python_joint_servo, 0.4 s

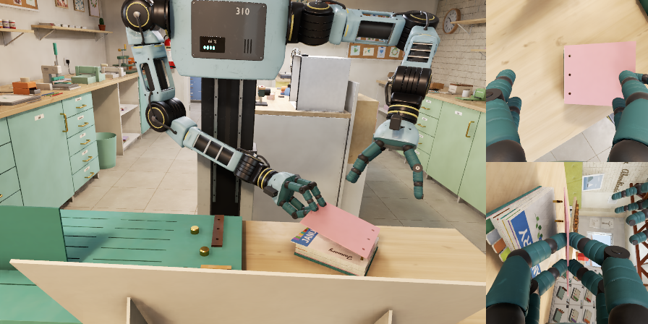R joints -2 -6 -61 69 -118 -17 116, 351 232 82, 67 72 -17, 10 14 99, 0, tips 18 -5 129, 19 6 130, -19 7 130, -19 -5 130. L joints 67 92 -91 119 -100 44 -95, 425 348 180, 36 -23 -91, -54 -84 0, 112, tips 18 66 131, 19 -66 131, -19 -66 131, -19 66 131. Torso joints 835. Base. Camera 1062 39 441, -94 2 -33, 0 100 4
right.servo_j([-0.035, -0.112, -1.064, 1.198, -2.065, -0.291, 2.018])
right.gripper.move(0.000)
right.move_thumb(0.018, -0.005, 0.129)
right.move_index(0.019, 0.006, 0.130)
right.move_middle(-0.019, 0.007, 0.130)
right.move_ring(-0.019, -0.005, 0.130)
left.servo_j([1.172, 1.604, -1.588, 2.082, -1.738, 0.767, -1.650])
left.gripper.move(0.112)
left.move_thumb(0.018, 0.066, 0.131)
left.move_index(0.019, -0.066, 0.131)
left.move_middle(-0.019, -0.066, 0.131)
left.move_ring(-0.019, 0.066, 0.131)
torso.move(0.835)
base.move(0.000, 0.000, 0.000)

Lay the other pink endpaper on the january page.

right.servo_j([-0.031, -0.112, -1.069, 1.191, -2.066, -0.297, 2.025])
right.move_thumb(0.018, 0.012, 0.119)
right.move_index(0.019, -0.025, 0.108)
right.move_middle(-0.019, -0.025, 0.107)
right.move_ring(-0.019, 0.027, 0.107)
left.move_thumb(0.018, 0.066, 0.132)
